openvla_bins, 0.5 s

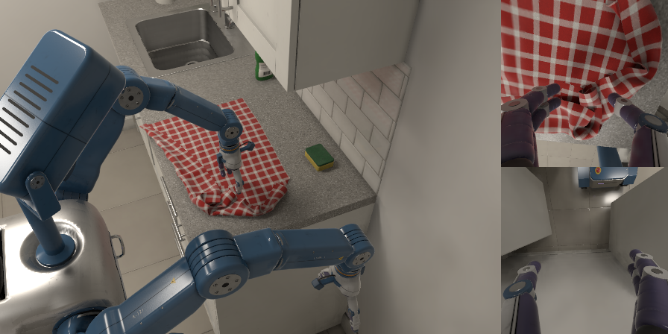R 221 330 1179, 1 69 72, -38 -66 65, 126, tips 0 -75 146, 12 74 147, -12 74 147. L -58 43 1512, 3 69 72, 46 63 -62, 70, tips 0 44 146, 12 -43 147, -12 -43 147. Camera 2095, -2 -69 -72

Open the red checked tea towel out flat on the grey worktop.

128 128 128 128 128 128 255 128 128 128 128 128 128 128 128 128 90 131 138 129 152 155 91 128 121 126 128 134 127 128 133 127
